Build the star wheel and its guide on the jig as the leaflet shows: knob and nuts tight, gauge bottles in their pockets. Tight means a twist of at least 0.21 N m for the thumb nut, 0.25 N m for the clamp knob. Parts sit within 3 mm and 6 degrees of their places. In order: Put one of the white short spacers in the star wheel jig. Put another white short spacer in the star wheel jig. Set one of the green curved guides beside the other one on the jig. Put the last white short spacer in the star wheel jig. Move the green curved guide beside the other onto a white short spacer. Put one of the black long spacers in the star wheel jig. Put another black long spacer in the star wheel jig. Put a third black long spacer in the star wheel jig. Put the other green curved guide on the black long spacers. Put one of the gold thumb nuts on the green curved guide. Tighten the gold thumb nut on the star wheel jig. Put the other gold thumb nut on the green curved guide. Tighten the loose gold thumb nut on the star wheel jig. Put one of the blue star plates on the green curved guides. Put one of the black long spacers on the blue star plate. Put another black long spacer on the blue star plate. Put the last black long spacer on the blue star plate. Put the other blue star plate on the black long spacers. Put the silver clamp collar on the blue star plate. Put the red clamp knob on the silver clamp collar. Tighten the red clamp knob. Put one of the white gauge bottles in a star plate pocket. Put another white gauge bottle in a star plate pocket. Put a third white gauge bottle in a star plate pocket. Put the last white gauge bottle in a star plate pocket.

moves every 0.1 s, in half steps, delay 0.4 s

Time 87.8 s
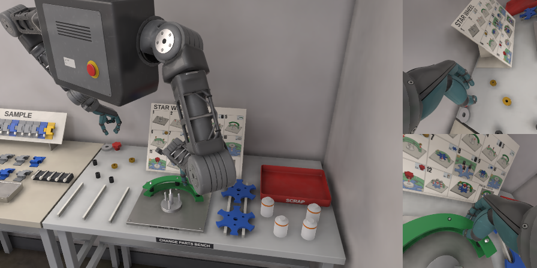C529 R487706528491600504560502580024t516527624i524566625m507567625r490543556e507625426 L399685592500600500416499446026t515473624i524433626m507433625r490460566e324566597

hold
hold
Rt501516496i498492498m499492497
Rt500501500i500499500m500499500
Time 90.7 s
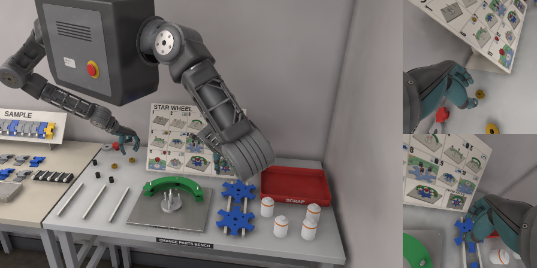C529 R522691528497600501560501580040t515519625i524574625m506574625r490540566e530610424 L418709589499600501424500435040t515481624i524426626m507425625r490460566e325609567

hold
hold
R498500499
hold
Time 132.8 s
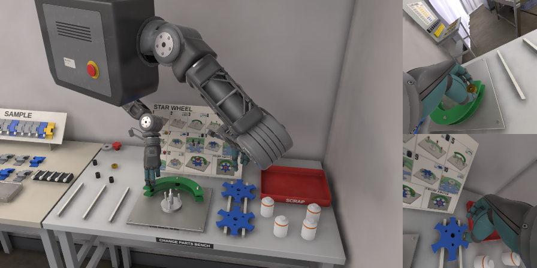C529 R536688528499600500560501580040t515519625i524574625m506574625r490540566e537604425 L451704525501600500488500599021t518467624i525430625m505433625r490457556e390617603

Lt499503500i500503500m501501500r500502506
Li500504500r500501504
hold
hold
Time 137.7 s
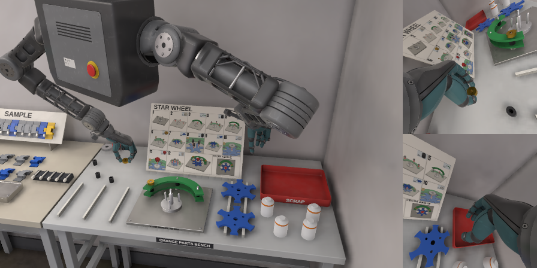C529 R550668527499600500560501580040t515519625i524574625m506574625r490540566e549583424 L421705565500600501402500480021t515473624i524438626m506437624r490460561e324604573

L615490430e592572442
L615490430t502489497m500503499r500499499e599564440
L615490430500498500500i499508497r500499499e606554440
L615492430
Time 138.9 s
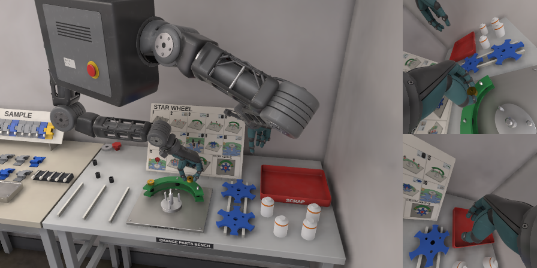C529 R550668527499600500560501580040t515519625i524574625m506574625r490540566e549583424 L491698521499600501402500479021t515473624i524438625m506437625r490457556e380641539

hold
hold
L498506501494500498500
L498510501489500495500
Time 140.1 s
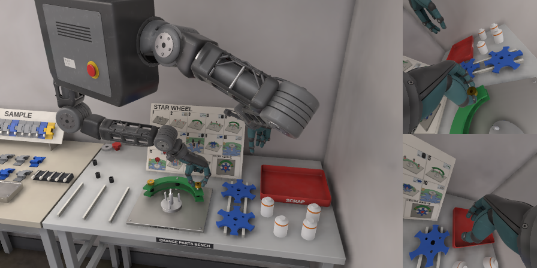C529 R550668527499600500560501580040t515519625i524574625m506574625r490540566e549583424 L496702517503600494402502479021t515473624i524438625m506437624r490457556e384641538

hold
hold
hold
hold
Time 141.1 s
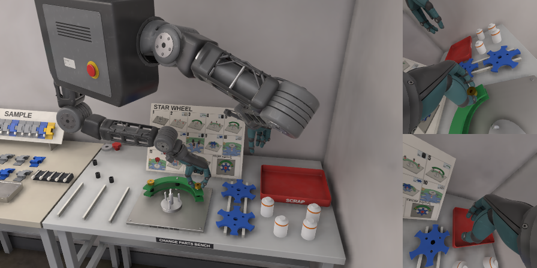C529 R550668527499600500560501580040t515519625i524574625m506574625r490540566e549583424 L497702517503600495401502490021t515473624i524438625m506437624r490457556e385641543

L496502499498512499500t499514500i500484499m500485500r500502504
Li500479499m500484501r500501505
Li499485499m500488500r500501505
Li499496500r500501506
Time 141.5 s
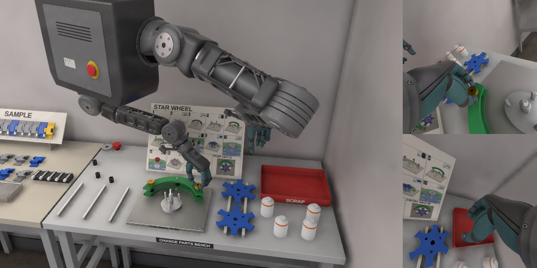C529 R550668527499600500560501580040t515519625i524574625m506574625r490540566e549583424 L497702517503600495415505553025t516475624i525435626m506436625r490457556e396637571

Lm500498500
Li500502500r500501504
L518502497503496503500i500501500
L550504494508488507500
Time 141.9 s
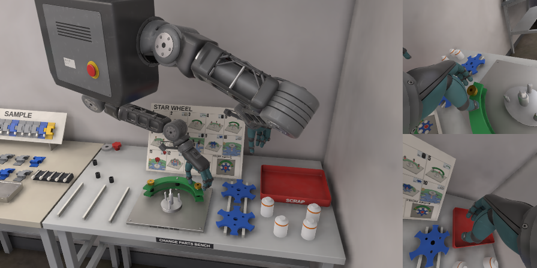C529 R550668527499600500560501580040t515519625i524574625m506574625r490540566e549583424 L497702518503600494418506557055t515488624i524416625m506420625r490458560e398636573

L569504485510482507500
L561502479507480504500
L532500470502478501500
L505498464501478498500t504494500
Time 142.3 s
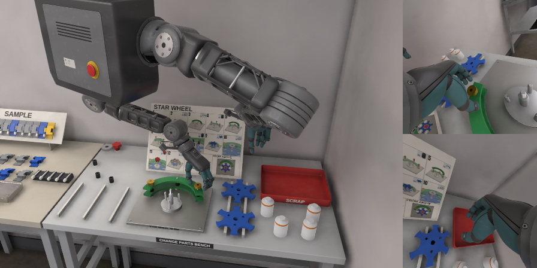C529 R550668527499600500560501580040t515519625i524574625m506574625r490540566e549583424 L497703517502600495418504556057t515489624i524417625m506418625r490460566e399636572

L476500468501478498500t506495500e469514470
L455502484500478500500t509499501e449514481
L449504510499478502500t508504501
L461506534500478500500t505510501
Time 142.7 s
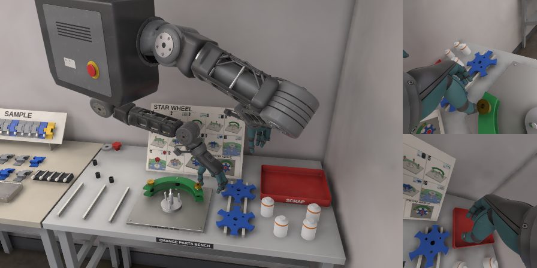C529 R550668528499600500560501580040t515519625i524574625m506574625r490540566e549583424 L509703514499600500411499545059t510492624i524417625m506418625r490460566e408637562

L488506548502478501500t499511501
L519502547502480501500t496508500
L540500533500480500500t494503500
L549496511501480498500t494497500
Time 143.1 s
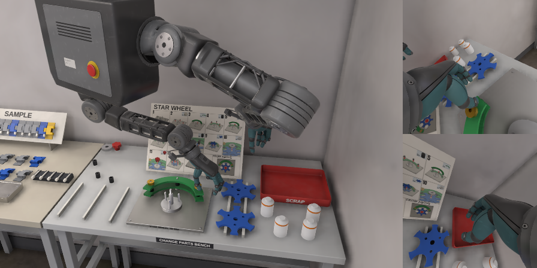C529 R550668527499600500560501580040t515519625i524574625m506574625r490540566e549583424 L503703510499600499405499530047t520479624i524417625m506418625r490460566e400639557

L541496487501478498500t495491500e531498466
L520496466501478498500t500489500e519500472
L493498462501478498500t505490501e497502476
L464500466498478499500t509494501
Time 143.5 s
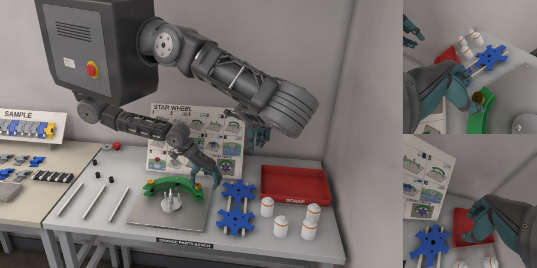C529 R550668527499600500560501580040t515519625i524574625m506574625r490540566e549583424 L504704519498600500401498515067t519499624i524417625m506418625r490460566e398640555

L451502483498478499500t511502501
L450506512499478502500t509510501
L467508540501478502500t503515501
L497506553502478501500t497514501
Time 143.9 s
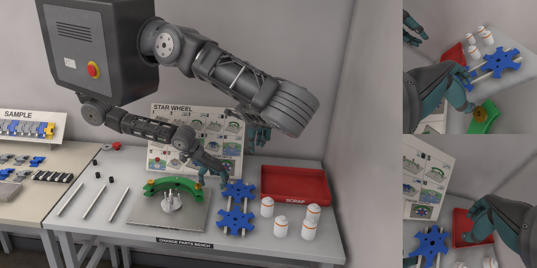C529 R550668528499600500560501580040t515519625i524574625m506574625r490540566e549583424 L509703516499600501400499500051t506484623i524417625m506418625r490460566e402640550

L522502551502480501500t493509500
L540500535502480499500t493500500e537496496
L545496509501480498500t492491500e545494497
L537494480501480498500t496487500e542494492
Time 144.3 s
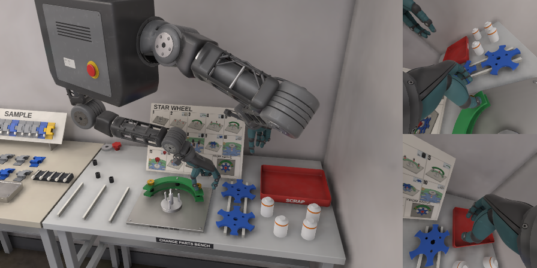C529 R550668527499600500560501580040t515519625i524574625m506574625r490540566e549583424 L502703516499600499401499485053t526485624i524417625m506418625r490460566e394641546

L512494460499478498500t503488501e526496489
L478498454499478498500t508492501e502500492
L456500466500478500500t512501501e484502504
L439506488499478502500t509509501e468506509
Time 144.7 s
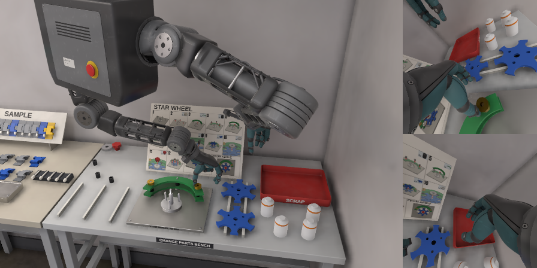C529 R550668528499600500560501580040t515519625i524574625m506574625r490540566e549583424 L506704524498600500405498470067t510499624i524417625m506418625r490460566e399640546

L441506503499482502500t504517502e460506507
L460506509501490502500t497517501
L488502505t495509500
Lt496502500
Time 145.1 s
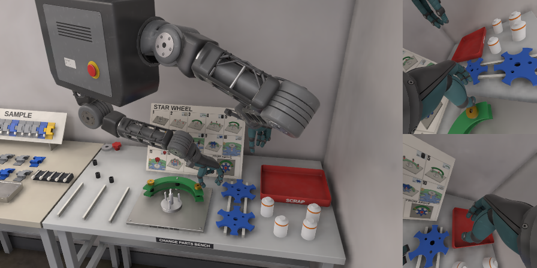C529 R551668527499600500560501580040t515519625i524574625m506574625r490540566e549583424 L506703517500600500410500456040t515472622i524417625m506418625r490460566e402640545

Lt497498500
hold
L501500502
L512500524
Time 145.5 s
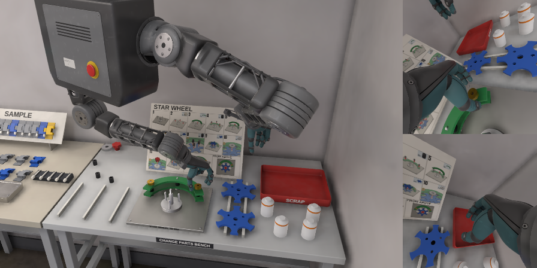C529 R550668527499600500560501580040t515519625i524574625m506574625r490540566e549583424 L498704518499600500414499448059t517492624i524417625m506418625r490460566e396641546

L524502547498500499500
L535502544
L547498524t500495500e542492521
L544496492t502492500e551488517
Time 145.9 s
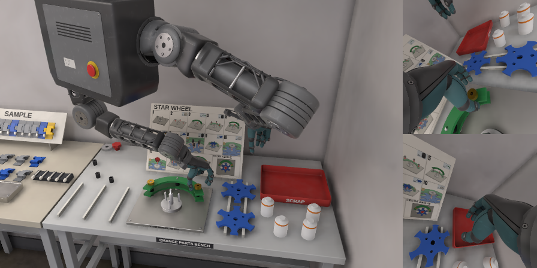C529 R550668527499600500560501580040t515519625i524574625m506574625r490540566e549583424 L498704518499600500414499449057t515489624i524417625m506418625r490460566e396641546

L531496467t505492501e546488507
L500500450t507495501e525494501
L475502451t508501501e498502499
L456504474t506507501e475506505
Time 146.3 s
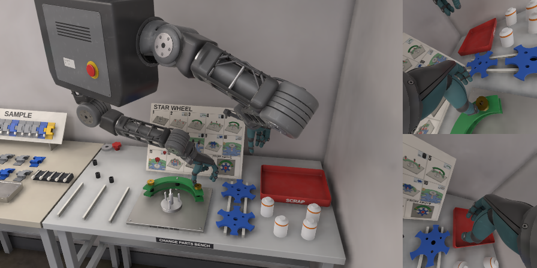C529 R550668527499600500560501580040t515519625i524574625m506574625r490540566e549583424 L504704526499600500414499449061t510494624i524417625m506418625r490460566e401640550

L452506500t502511501
L470506531t497512500
L494504548t493510500
L522502546t492504499
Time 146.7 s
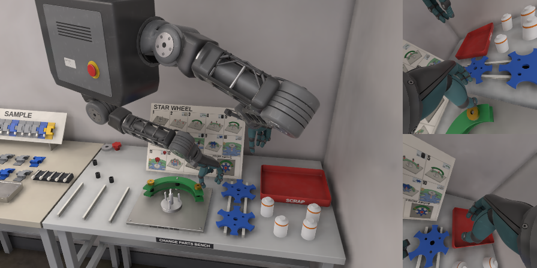C529 R550668527499600500560501580040t515519625i524574625m506574625r490540566e549583424 L506703518500600499414500449046t519478624i524417625m506418625r490460566e405639552

L541500531t491495500
L546496499t494489500e544490501
L535494467t501488500e547488497
L504496451t507490501e523496492
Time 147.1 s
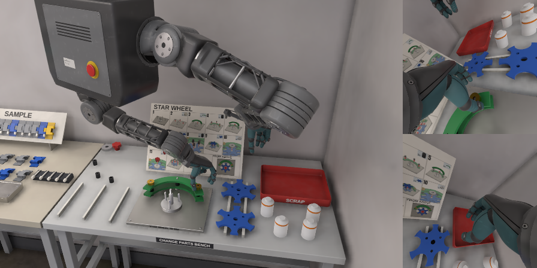C529 R550668527499600500560501580040t515519625i524574625m506574625r490540566e549583424 L501704522499600499414499449065t523497624i524417625m506418625r490460566e402639555

L476498447t512496501e494504486
L460500465t513505502e475508494
L450506491t511514502e464508510
L463508520t508522503e471504521
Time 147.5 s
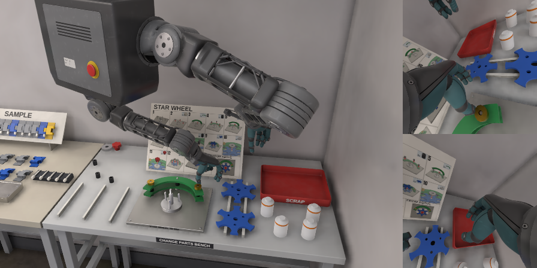C529 R550668528499600500560501580040t515519625i524574625m506574625r490540566e549583424 L508704524499600500414499449057t504489623i524417625m506418625r490460566e409638556

L481510534t502529503e484500525
L506514535t496533503e506496514
L522514523t494534502e523494501
L521516498t492529500e529494486
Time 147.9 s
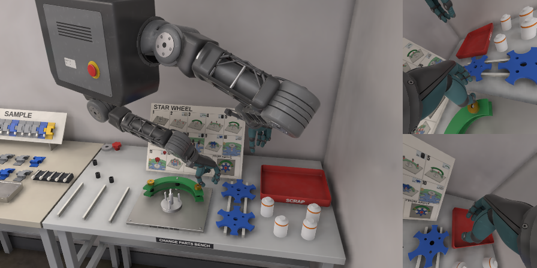C529 R551668527499600500560501580040t515519625i524574625m506574625r490540566e549583424 L504703519501600500414500449034t518467621i524417625m506418625r490460566e406638556

L511516470t489522498e524498476
L485514454t488515498
L461514451t492513498
L438514465t496516498
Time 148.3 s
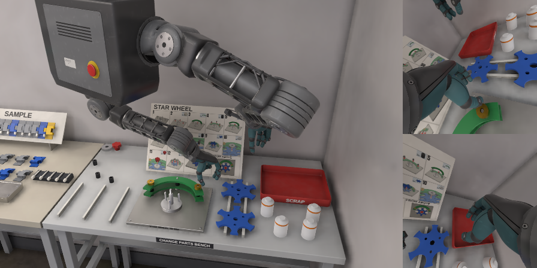C529 R550668527499600500560501580040t515519625i524574625m506574625r490540566e549583424 L508702525500600499415499448058t526491624i524417625m506418625r490460566e409637558

L426516482t499524498e442514497
L436518491t499531499
Lt497535499
Lt502504500
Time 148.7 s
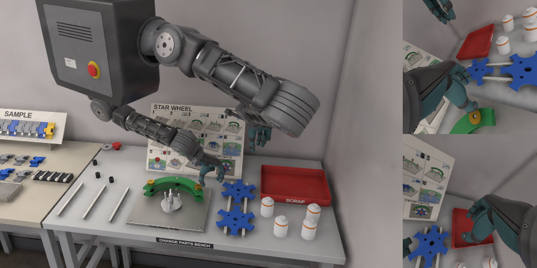C529 R551668528499600500560501580040t515519625i524574625m506574625r490540566e549583424 L508702520500600500414500449051t511483624i524417625m506418625r490460566e410638555

L504498499t503487502
Lt503484502
L496500499t501489501
hold
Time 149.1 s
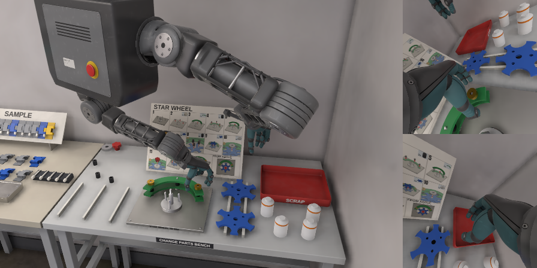C529 R550668527499600500560501580040t515519625i524574625m506574625r490540566e549583424 L498704518499600499414499449074t512506622i524417625m506418625r490460566e402640555

L498500499t500498500
hold
hold
hold
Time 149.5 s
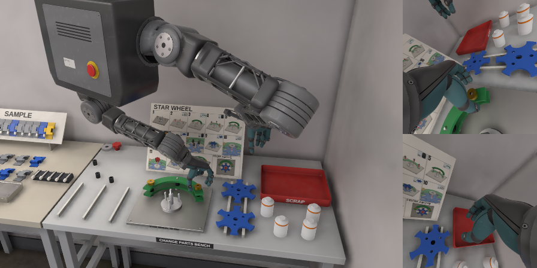C529 R550668527499600500560501580040t515519625i524574625m506574625r490540566e549583424 L498704518499600499414499449058t515490625i524417625m506418625r490460566e402640555

L512500529
L526500552502500499500
L539500549
L548498521t501496500
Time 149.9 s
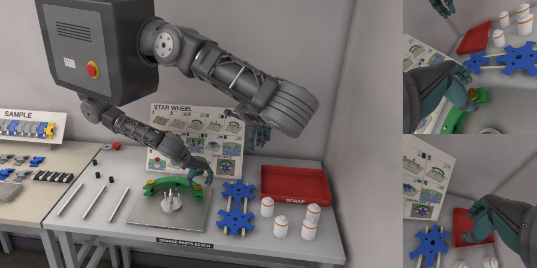C529 R550668527499600500560501580040t515519625i524574625m506574625r490540566e549583424 L498704518499600499414499449057t515489624i524417625m506418625r490460566e401640555

L541496487t502496500
L525496464t504497500
L496500451t506499500e511500476
L471502452e490504484
